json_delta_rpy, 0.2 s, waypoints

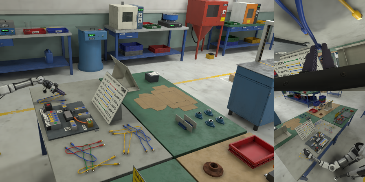R 855 424 61, 78 -11 -61, 15 99 1, 13. Base. Camera 759 -1545 1003, 34 84 -43, 93 -35 5

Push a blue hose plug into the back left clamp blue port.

{"arm": {"position": {"x": 3.9, "y": -10.1, "z": 36.0}, "rotation": {"roll": 5.0, "pitch": 0.1, "yaw": -4.1}, "grip": 0.00}, "base": {"forward": -0.1, "left": -0.3, "turn_left": 0.0}}
